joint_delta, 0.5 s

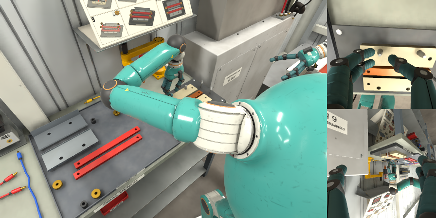R joints 13 58 27 119 110 -80 -138, 398 -284 152, 26 79 -56, -95 31 0, 126, tips 0 -75 146, 12 74 147, -12 74 147. L joints 78 61 -48 111 -101 100 -5, 475 196 76, 2 1 -100, 37 -93 0, 23, tips 0 21 145, 12 -20 146, -12 -20 147. Torso joints 415. Base. Camera -146 431 683, 64 -20 -74, -29 -96 0

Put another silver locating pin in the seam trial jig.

Rt500500500i500500500m500500500 L478555530542540501494500t500500500i500500500m500499500
